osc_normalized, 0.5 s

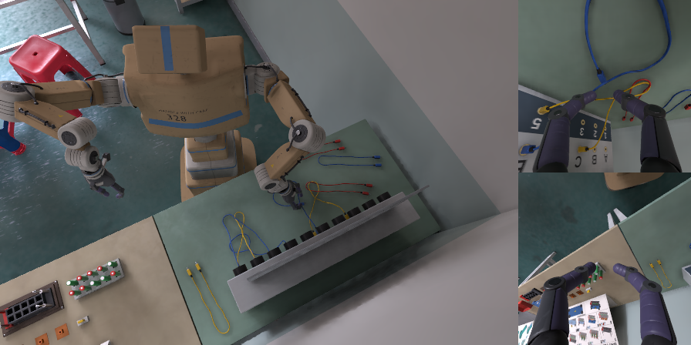R 370 -299 1083, 20 -5 -98, 26 97 0, 25, tips 0 -21 146, 0 21 146. L 400 388 859, 11 49 -87, -98 22 0, 25, tips 0 21 146, 0 -20 147. Base. Camera 730 169 2144, -34 4 -94, 11 99 1

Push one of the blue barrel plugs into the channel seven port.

[0.000, 0.000, 0.000, 0.000, 0.000, 0.000, 0.60, 0.000, 0.000, 0.000, 0.000, 0.000, 0.000, 0.033, 0.030, -0.207, -0.003, -0.003, 0.376, 0.61, 0.000, 0.000, 0.000, 0.000, 0.000, 0.000, 0.000, 0.000, 0.000]
